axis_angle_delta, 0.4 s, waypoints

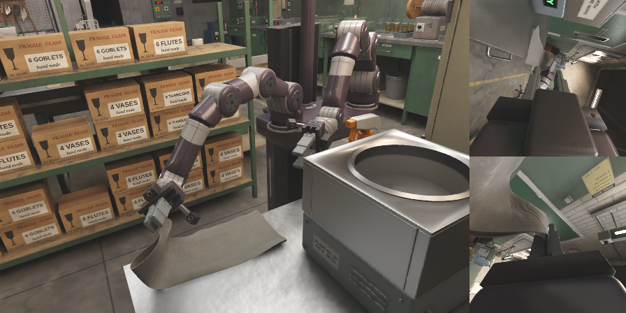R 422 -760 961, 90 -39 20, 23 80 55, 7. L 366 -359 964, 46 -87 -18, 8 -16 98, 30. Camera 968 -829 1351, -81 38 -44, 46 89 -7

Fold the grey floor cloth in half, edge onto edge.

right position: 0.9 3.8 1.2; rotation: -0.91 0.29 0.30 17.7; gripper: 0.5
left position: 0.0 0.0 0.0; rotation: -0.92 0.37 0.12 0.1
